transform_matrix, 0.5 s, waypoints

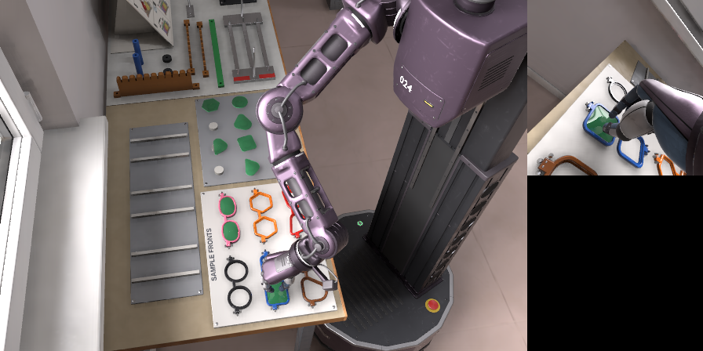R 471 55 28, 1 0 -100, 91 -42 1, 3, tips 12 28 105, 13 50 106, 5 37 62, -8 34 55, -18 34 48. Base. Camera 761 428 1119, -32 -48 -82, -83 55 1
matrix: 0.425 0.905 0.010 0.471 0.905 -0.424 -0.005 0.055 0.000 0.011 -1.000 0.028; gripper: 0.003; thumb: 0.012 0.028 0.105; index: 0.013 0.050 0.106; middle: 0.005 0.037 0.062; ring: -0.008 0.034 0.055; little: -0.018 0.034 0.048
base: 0.000 0.000 0.000

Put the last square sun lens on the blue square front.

matrix: 0.333 0.943 0.013 0.390 0.943 -0.333 -0.002 -0.125 0.003 0.012 -1.000 0.040; gripper: 0.033; thumb: 0.012 0.008 0.105; index: 0.012 0.071 0.106; middle: 0.005 0.037 0.063; little: -0.017 0.033 0.050
